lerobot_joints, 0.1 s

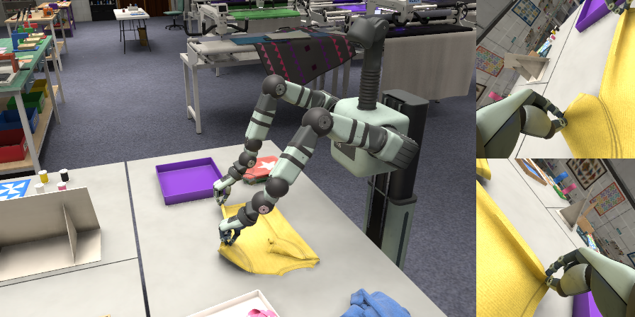R joints 122 -6 6 105 8 27 8, 570 -148 39, 13 0 -99, 99 1 13, 0, tips 13 35 103, 20 43 104, 6 38 53, -9 36 47. L joints 119 -9 -18 85 -34 8 -17, 626 158 79, 11 0 -99, -86 50 -9, 0, tips 14 -34 103, 15 -46 104, 5 -38 53, -9 -36 47. Torso joints 709. Base. Camera 896 1185 893, -26 -86 -44, -95 30 -3
{"right_j1.pos": 122.5, "right_j2.pos": -6.2, "right_j3.pos": 6.2, "right_j4.pos": 104.8, "right_j5.pos": 8.0, "right_j6.pos": 26.8, "right_j7.pos": 8.2, "right_grip.pos": 0, "right_thumb_x.pos": 12.7, "right_thumb_y.pos": 34.7, "right_thumb_z.pos": 103.2, "right_index_x.pos": 19.9, "right_index_y.pos": 43.3, "right_index_z.pos": 104.0, "right_middle_x.pos": 5.5, "right_middle_y.pos": 37.7, "right_middle_z.pos": 53.0, "right_ring_x.pos": -8.5, "right_ring_y.pos": 36.0, "right_ring_z.pos": 46.9, "left_j1.pos": 119.3, "left_j2.pos": -8.8, "left_j3.pos": -18.1, "left_j4.pos": 85.3, "left_j5.pos": -33.5, "left_j6.pos": 8.5, "left_j7.pos": -16.5, "left_grip.pos": 0, "left_thumb_x.pos": 14.4, "left_thumb_y.pos": -33.8, "left_thumb_z.pos": 103.2, "left_index_x.pos": 15.1, "left_index_y.pos": -45.7, "left_index_z.pos": 104.2, "left_middle_x.pos": 5.5, "left_middle_y.pos": -37.7, "left_middle_z.pos": 52.8, "left_ring_x.pos": -9.1, "left_ring_y.pos": -36.3, "left_ring_z.pos": 47.2, "t1.pos": 708.8, "forward.pos": 0.0, "left.pos": 0.0, "turn_left.pos": 0.0}

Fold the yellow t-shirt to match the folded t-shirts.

{"right_j1.pos": 123.1, "right_j2.pos": -6.5, "right_j3.pos": 6.5, "right_j4.pos": 106.7, "right_j5.pos": 8.7, "right_j6.pos": 29.6, "right_j7.pos": 8.9, "right_grip.pos": 0, "right_thumb_x.pos": 14.4, "right_thumb_y.pos": 46.2, "right_thumb_z.pos": 98.1, "right_index_x.pos": 16.8, "right_index_y.pos": 32.0, "right_index_z.pos": 98.3, "right_middle_x.pos": 5.5, "right_middle_y.pos": 37.5, "right_middle_z.pos": 53.3, "right_ring_x.pos": -8.5, "right_ring_y.pos": 35.3, "right_ring_z.pos": 47.4, "left_j1.pos": 122.4, "left_j2.pos": -9.8, "left_j3.pos": -18.2, "left_j4.pos": 90.4, "left_j5.pos": -34.2, "left_j6.pos": 11.4, "left_j7.pos": -18.0, "left_grip.pos": 0, "left_thumb_x.pos": 14.8, "left_thumb_y.pos": -46.1, "left_thumb_z.pos": 98.0, "left_index_x.pos": 16.1, "left_index_y.pos": -34.2, "left_index_z.pos": 99.3, "left_middle_x.pos": 5.4, "left_middle_y.pos": -37.5, "left_middle_z.pos": 53.1, "left_ring_x.pos": -9.1, "left_ring_y.pos": -36.4, "left_ring_z.pos": 47.2, "t1.pos": 708.8, "forward.pos": -0.1, "left.pos": 0.0, "turn_left.pos": 0.0}
